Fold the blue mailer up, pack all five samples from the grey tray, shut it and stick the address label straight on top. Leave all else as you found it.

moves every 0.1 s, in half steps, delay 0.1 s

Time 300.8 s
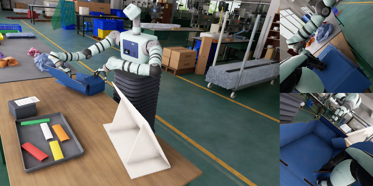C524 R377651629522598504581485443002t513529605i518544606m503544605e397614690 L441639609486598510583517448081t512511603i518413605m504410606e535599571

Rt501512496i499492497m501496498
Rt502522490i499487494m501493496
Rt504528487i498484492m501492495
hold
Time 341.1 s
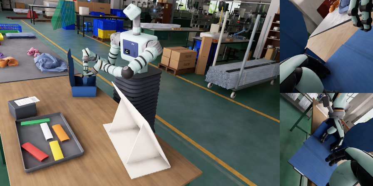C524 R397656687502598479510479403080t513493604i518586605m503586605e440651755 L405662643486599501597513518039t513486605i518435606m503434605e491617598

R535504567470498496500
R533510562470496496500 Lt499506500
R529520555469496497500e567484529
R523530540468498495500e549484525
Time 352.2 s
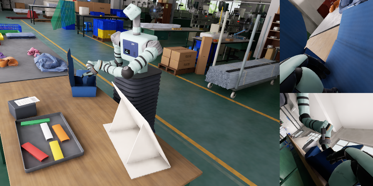C524 R406662689514564424511423437080t512489603i518589604m503590605e460648765 L405663643486599501597514518032t513480603i518436605m503435605e491617598

R492470486513496502500m501500500
R492458482515496503500
R493454476516496505500
R499454473514496504500m499502500
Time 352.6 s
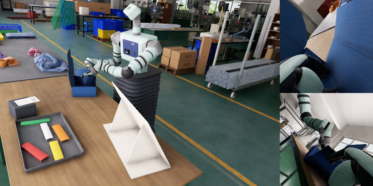C524 R404657687515571431514429431080t512489603i518589604m504588606e454647768 L405663643486599501597514518032t513480603i518436605m503435605e491617598

R503454469513498502500m499502499
R504456466514500504500
R505458463514500504500e456496490
R505462463515500503500m500502500e449496487
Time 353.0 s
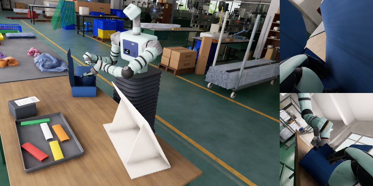C524 R404648680514578440517438423080t512489603i518589604m503589605e444645769 L405663643486599501597514518032t513480603i518436605m503435605e491617598

R504466461516500505500e444492486
R503468460516500505500
R504472461514500504500
R504480470508500502500
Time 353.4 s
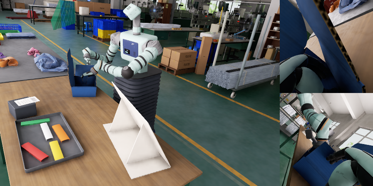C524 R404640672512586450519449416080t512489603i518589604m504590605e431643766 L405663643486599501597514518032t513480603i518436605m503435605e491617598

R503486480505500502500
Rm499501499
hold
hold
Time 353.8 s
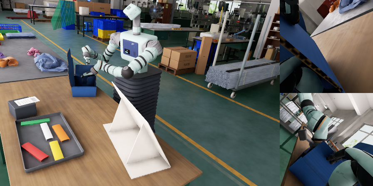C524 R404638667511588455520453414080t512489603i518589604m504590605e425642763 L405663643486599501597514518032t513480603i518436605m503435605e491617598

hold
Rm500501500
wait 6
Rm501500501
hold
hold
hold
hold
hold
Rm500501499
hold
hold
hold
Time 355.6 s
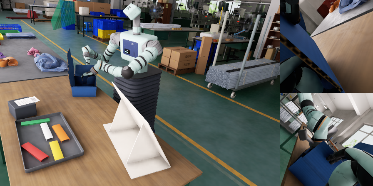C524 R404638667511588454520453414080t512489603i518589604m503590605e425642763 L405663643486599501597514518032t513480603i518436605m503435605e491617598

hold
hold
hold
hold
Rm499501500
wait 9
Rm500501500
hold
Rm501501499
hold
hold
hold
Rm500501500
hold
hold
hold
hold
Rm500501501
hold
hold
Rm499500500
hold
hold
hold
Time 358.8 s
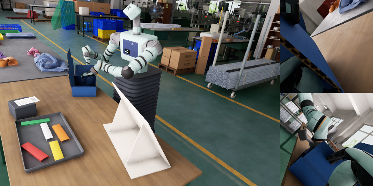C524 R404638667511588454520453414080t512489603i518589604m503590606e425642763 L405663643486599501597514518032t513480603i518436605m503435605e491617598

Rm500500499
hold
R503498501
R503504510495500498500
R503512521489502497500
R503518530486502496500
R504522537485502497500
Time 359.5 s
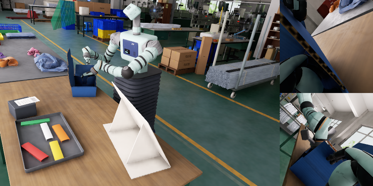C524 R404640670511586451518449416080t512489603i518589604m503589605e430643765 L405663643486599501597514518032t513480603i518436605m503435605e491617598

R503526537482500496500m501501500
R502528536482500496500
R503522526487500498500
R503514517493500499500
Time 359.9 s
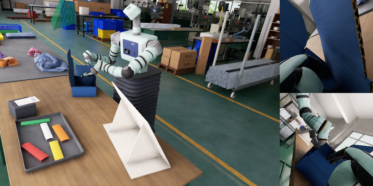C524 R404645678514578439516438423080t512489603i518589604m504590605e443645769 L405663643486599501597514518032t513480603i518436605m503435605e491617598

R502506508496500500500
hold
hold
hold
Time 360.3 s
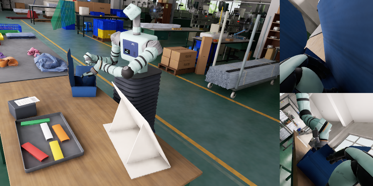C524 R404648680514576436516434426080t512489603i518589604m504590605e447645769 L405663643486599501597514518032t513480603i518436605m503435605e491617598

Rm499500500
hold
R503498501 L501496506
L494468526501502497500
L490440543502504495500e461468517
R501496502 L495436535502502495500
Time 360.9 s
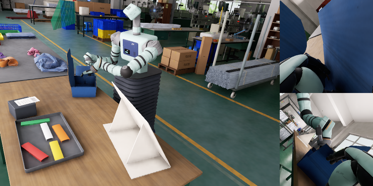C524 R404648680514576436516435426080t512489603i518589604m503590605e447645769 L404658646487599501598512517037t512485604i518436605m503435605e489616600

L503440514503500498500
L514432497503500498500t500502500i500499500m500499500
L525426479502500495500
L541444459499502489500
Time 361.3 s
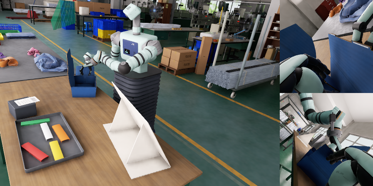C524 R404648680514576436516435426080t512489603i518589604m503590605e447645769 L405644649490599503598509517039t512486604i518435605m503435605e485610599

L554466445497502486500e531466448
L559478437497500486500
Rm501500500 L559486433497500486500
L555494430498500485500
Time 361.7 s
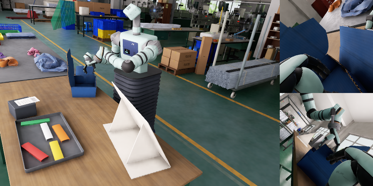C524 R404648680514576436516435426080t512489603i518589604m503590605e447645769 L416637636499600501599500516040t512487604i518435605m503434605e492603589

L549502429500498484500
L547508425501498486500
L544510427502498487500
Rm499500500 L535506444501498490500
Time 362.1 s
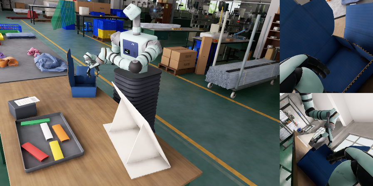C524 R404648680514576436516435426080t512489603i518589604m504590605e447645769 L427638620510600502598490517040t512487604i518435605m503434605e504600579

L522504462
L511500482
L504498495499500498500
hold
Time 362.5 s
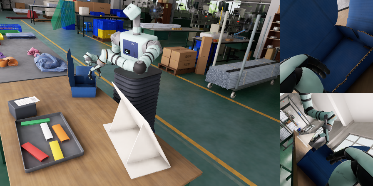C524 R404648680514576436516435426080t512489603i518589604m503589605e447645769 L431639613513599502598487518040t512487604i518435605m503434605e511599576

hold
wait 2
L504498500
hold
hold
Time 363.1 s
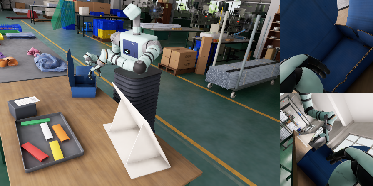C524 R404648680514576436516435426080t512489603i518589604m503589605e447645769 L431639613513599502597486518040t512487604i518435605m503434605e511598576

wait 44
L503506494501500497500t501495500i500504500m500504500
L502518487
L500530484501500497500m500504500
L500540484500502496500t500496500i500504500m500504500
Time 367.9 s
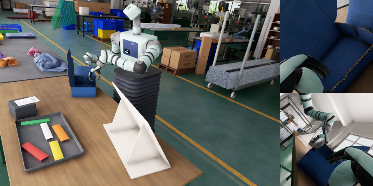C524 R404648680514576436516435426080t512489603i518589604m503589605e447645769 L431642612515599503597485518035t513484604i518437605m503437605e511600576

L500544488501502497500t500497500i500501500m500501500
L503544496t501484496i500510498m500505499
L503534501t500501500i500500501m500500501
L503520501t501488497i500508499m500505499
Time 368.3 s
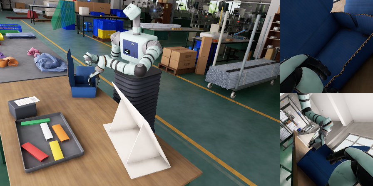C524 R404648680514576436516435426080t512489603i518589604m503589605e447645769 L431652609517598503597482516026t513479604i518441604m503440605e512605577

L503508501t499506502i500497501m500500501
hold
L502498499
hold
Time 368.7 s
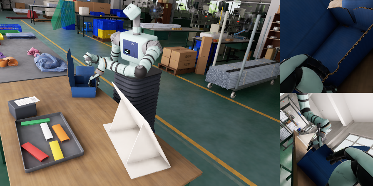C524 R404648680514576436516435426080t512489603i518589604m503589605e447645769 L431655609517598503597483516021t513476604i518443605m503442605e513607578

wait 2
Lt500498500i500499500m500501500
Lt500494500i500504500m500505500
hold
Lt500495500m500505500
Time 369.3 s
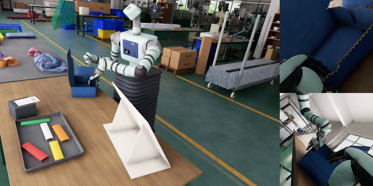C524 R404648680514576436516435426080t512489603i518589604m503589605e447645769 L431655609517599503597483517021t512476605i518443605m503444605e513607578

Lt500495500i500504500m500506500
Lt500495500i500504500m500505500
Lt500495500m500506500
Lt500495500i500504501m500506500
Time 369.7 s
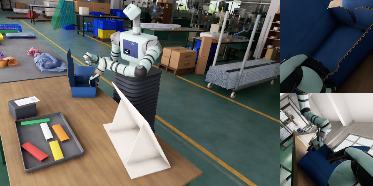C524 R404648680514576436516435426080t512489603i518589604m503589605e447645769 L431655609517599503597483517009t512471605i518448605m503450606e513607578

Lt500501500i500504501m500506500
Lt500501500i500505500m500505500
Li500508499m500501499
Lt501489497i500507497m500504498
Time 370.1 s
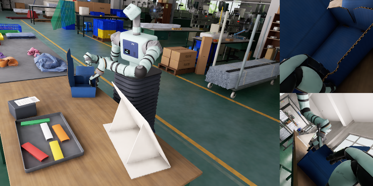C524 R404648680514576436516435426080t512489603i518589604m503589605e447645769 L431655609517599503597483517004t512471605i518453606m503456606e513607578

Lt503474489i499515493m501508495
Lt506463478i498521487m501513492
Lt506463476i497522486m501514491
Lm500514492
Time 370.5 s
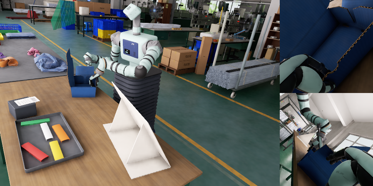C524 R404648680514576436516435426080t512489603i518589604m503589605e447645769 L431655609517599503597483517000t513467604i519457604m504457605e513607578

hold
L503498501
hold
L503504501
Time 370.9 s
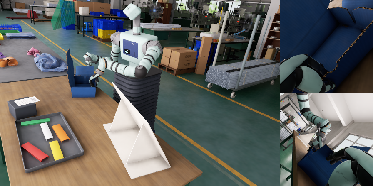C524 R404648680514576436516435426080t512489603i518589604m503589605e447645769 L431655609516599503597483516000t513467604i518457604m504457605e513607578

Rm501501500 L503508501
hold
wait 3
Rm499500500
hold
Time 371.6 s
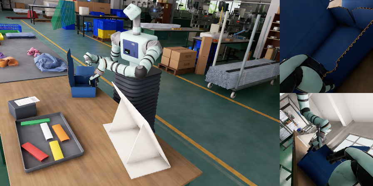C524 R404648680514576436516435426080t512489603i518589604m503590605e447645769 L431655609516599503597484517000t513467604i518457604m504457605e513607578

hold
hold
hold
hold
hold
hold
hold
Li498520488
hold
hold
hold
hold
hold
hold
hold
hold
hold
Rm501500500
hold
hold
hold
hold
hold
hold
hold
Lt505464477m500515491
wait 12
Li498519489
hold
hold
R504492491503500501500 L503508501
R505486484507500501500
R505480476510502501500m499500500e479502491
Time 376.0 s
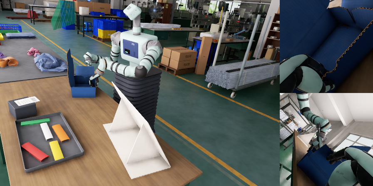C524 R405647679514577437516436425080t512489603i518589604m504590605e446645769 L431655609516599503597484517000t513467604i518457604m504457605e513608578

R508478473511502503500
R507476471511502503500
R504476470513502502500
R501476469513500502500
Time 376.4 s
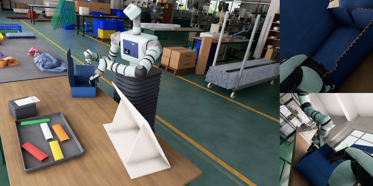C524 R406643673511582444516443419080t512489603i518589604m503589605e440645767 L431655609516599503597484517000t513467604i518457604m504457605e513608578

R501478469513500502500m500501500
R502480467513500502500
R504482466514500504500
R504482466514500504500
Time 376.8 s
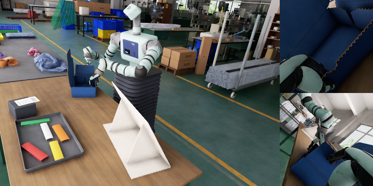C524 R406639666510588453517452414080t512489603i518589604m503589605e429643763 L431655609516599503597484517000t513467604i518457604m504457605e513608578

R504484466513500502500e455492465
R505486465513500502500
R506486462513500502500
R506488462513500502500
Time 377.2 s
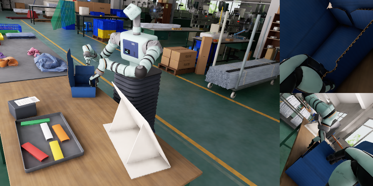C524 R406636659508592462518462409080t512489603i518589604m503589606e418641756 L431655609516599503597484517000t513467604i518457604m504457605e513607578

R507490464514500504500m500501499
R507494464516500505500
R507500464516500505500m500502499
R505508465515500503500i500502499
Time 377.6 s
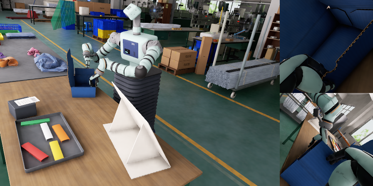C524 R408635651505596474519473405080t512489603i518588605m503588605e407637747 L431655609516599503597484517000t513467604i518457604m504457605e513607578

R504514470514500501500m500503500
R501520474513500502500m500504500
R501526477511500503500e500508468
R501530481510500501500m499504500
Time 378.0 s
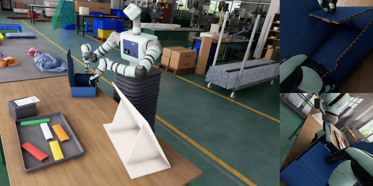C524 R408639645504599484519484403080t512489603i518586605m504589605e402634738 L431655609516599503597484517000t513467604i518457604m504457605e513607578

R498530485508500502500i500503499
R498524492506500503500m499502500
R500516496505500502500
R499508498m500499500
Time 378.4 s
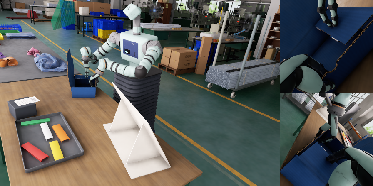C524 R408645642502599490519489402080t512489603i518588605m503592605e403636734 L431655609516599503597484517000t513467604i518457604m504457605e513608578

hold
Rm500498500
Rm500497500
Rm500497501
Ri500501499m499497501 Li498518490m501515490
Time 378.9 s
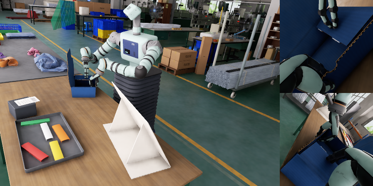C524 R407646642502599490519490402080t512489603i518589604m504592604e403636734 L431655609516599503597484517000t513467604i518457604m504457605e513608578

Rm499497501
Rm499496501
Ri500503499m500496501 L504508500
hold
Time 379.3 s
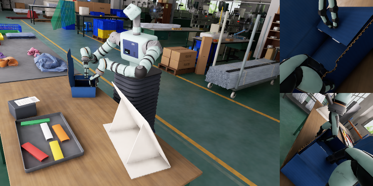C524 R407646642502599490519490402080t512489603i518587605m503591605e403636734 L431655609516599503597484516000t512467604i518457604m503457604e513608578

hold
Ri500501500
Rt500504501i500498500m500496500
R501500497t500511502i500493502m500492500
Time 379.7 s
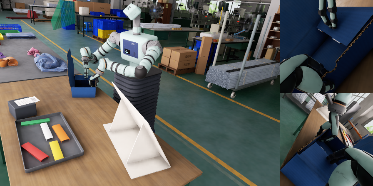C524 R407646642502599490519490402080t512489603i518590604m503590605e403636734 L431655609516599503597484516000t512467604i518457604m503457604e513608578

R501502493503500501500i500488501m500487500
R499504489505498502500t500508501i500492501m500487500
R497506490507498501500t500505500i500495500m500494500
R497506490507500501500t500504500i500496500m500495500
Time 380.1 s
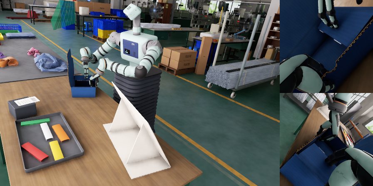C524 R407647641502600492520492402069t513499605i518580605m503581605e403636732 L431655609516599503597484516000t512467604i518457604m503457604e513608578

R497504490505500502500t500505500i500495500m500498500
R497504495t501519499i499486500m500492500
Rt502530496i499479499m500488500
R500500500501500502500t500496500i500501500m500498501
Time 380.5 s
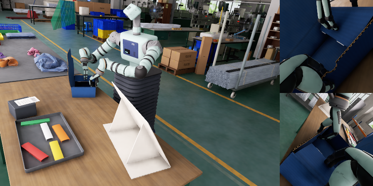C524 R406648639502600495520495402057t513507605i518575605m504577605e402635730 L431655609516599503597484516000t512467604i518457604m503457604e513608578

R502498499t499487500
Rt499484499i501511499
Rt500492499i500507499
Rt500498500i500502500m500502500
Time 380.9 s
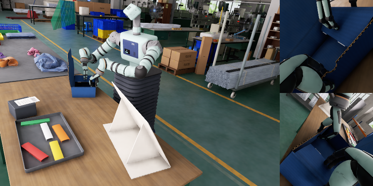C524 R406648639501600496521496402058t513504605i518575605m504575605e402635730 L431655609516599503597484516000t512467604i518457604m503457604e513608578

R502500499t500506501i500493501m500495500
R502506499i500493501m500495500
R501510502t500505500
R501510502i500497500m500495500
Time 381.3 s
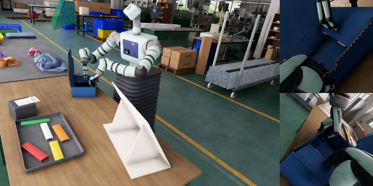C524 R406649639501600496521495402055t513505605i518573606m504574605e402635730 L431655609516599503597484516000t512467604i518457604m503457604e513608578

R501510502t500502500i500497500m500495500
R502510503t500503500i500502500m500500499
R502508503i500499500m500499500
R503504501t500506500i500497500m500498500
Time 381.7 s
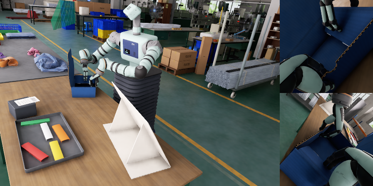C524 R406651639501600496520495402050t513508605i518571606m503571605e403636731 L431655609516599503597484516000t512467604i518457604m503457604e513608578

Ri500495499m500497500
Rt500505500i500495500m500496500
Rt500505499i500495499m500495499
R501500502i500494500m500495500
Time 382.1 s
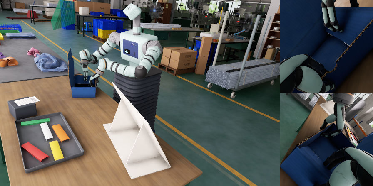C524 R406652639501600496520496402044t513513605i518569605m503570605e403636731 L431655609516599503597484516000t512467604i518457604m503457604e513608578

R499502503t500504499m500495500
R500504504t500505500i500495500m500495500
R500504504i500495500
R498506505i500494499m500495499
